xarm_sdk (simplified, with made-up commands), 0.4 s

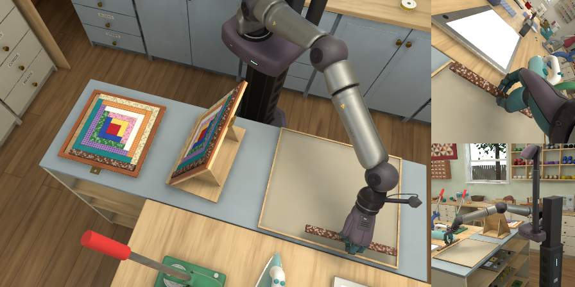R 412 698 949, 0 0 -100, 88 48 0, 17, tips 15 33 124, 24 66 125, 6 66 125, -10 42 56, -22 42 51. Base. Camera 819 525 1894, -33 -31 -89, -70 72 1
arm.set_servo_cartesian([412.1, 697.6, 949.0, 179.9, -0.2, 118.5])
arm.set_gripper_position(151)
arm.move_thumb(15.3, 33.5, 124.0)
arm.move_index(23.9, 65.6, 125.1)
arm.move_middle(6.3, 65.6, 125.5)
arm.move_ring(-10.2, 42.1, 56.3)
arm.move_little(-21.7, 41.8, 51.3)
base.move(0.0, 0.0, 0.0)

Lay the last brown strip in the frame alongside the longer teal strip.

arm.set_servo_cartesian([412.0, 697.7, 955.8, 180.0, -0.1, 118.4])
arm.set_gripper_position(22)
arm.move_thumb(16.2, 44.0, 121.0)
arm.move_index(22.6, 60.7, 123.6)
arm.move_middle(6.1, 60.7, 123.9)
arm.move_ring(-10.5, 42.3, 56.1)
arm.move_little(-21.0, 41.0, 51.9)
base.move(0.0, 0.2, 0.0)
